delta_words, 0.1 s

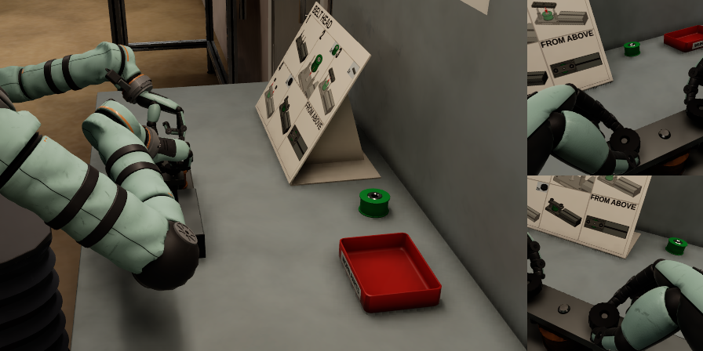R -168 580 1135, -10 81 58, 98 0 18, 14, tips 12 20 104, 13 57 105, 5 37 58. L -187 579 1236, 10 81 -58, -98 0 -18, 13, tips 13 -21 104, 13 -57 105, 6 -37 59. Base. Camera 664, 0 47 88, 100 0 0

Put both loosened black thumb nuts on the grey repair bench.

R right 1 up 9 tipaway 0 close 14t501516496i502487496m500500498 L up 9 near 1 close 13t502484496i502517495m500500498 B500500500
